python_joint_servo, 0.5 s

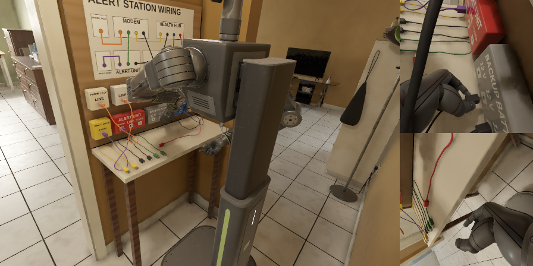R joints -43 28 -6 107 98 -40 45, 224 -131 836, 17 98 7, 47 -1 -89, 16, tips 13 19 104, 13 60 105, 6 36 62, -8 34 55, -18 33 50. L joints 66 -6 -102 71 39 -77 -149, 531 -124 909, 67 -46 -58, 8 -74 67, 4, tips 13 -27 104, 13 -50 105, 6 -38 53, -8 -36 47, -18 -35 42. Torso joints 830. Base. Camera -368 602 1386, 58 -69 -44, -74 -67 7
right.servo_j([-0.759, 0.497, -0.106, 1.875, 1.716, -0.705, 0.780])
right.gripper.move(0.016)
right.move_thumb(0.013, 0.019, 0.104)
right.move_index(0.013, 0.060, 0.105)
right.move_middle(0.006, 0.036, 0.062)
right.move_ring(-0.008, 0.034, 0.055)
right.move_little(-0.018, 0.033, 0.050)
left.servo_j([1.150, -0.101, -1.777, 1.235, 0.678, -1.341, -2.602])
left.gripper.move(0.004)
left.move_thumb(0.013, -0.027, 0.104)
left.move_index(0.013, -0.050, 0.105)
left.move_middle(0.006, -0.038, 0.053)
left.move_ring(-0.008, -0.036, 0.047)
left.move_little(-0.018, -0.035, 0.042)
torso.move(0.830)
base.move(0.000, 0.000, 0.000)

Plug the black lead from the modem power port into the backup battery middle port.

right.servo_j([-0.759, 0.498, -0.107, 1.876, 1.715, -0.704, 0.782])
right.move_middle(0.006, 0.037, 0.061)
right.move_little(-0.018, 0.033, 0.049)
left.servo_j([1.151, -0.103, -1.775, 1.229, 0.681, -1.338, -2.607])
left.gripper.move(0.000)
left.move_thumb(0.015, -0.047, 0.097)
left.move_index(0.017, -0.030, 0.097)
left.move_ring(-0.008, -0.035, 0.047)
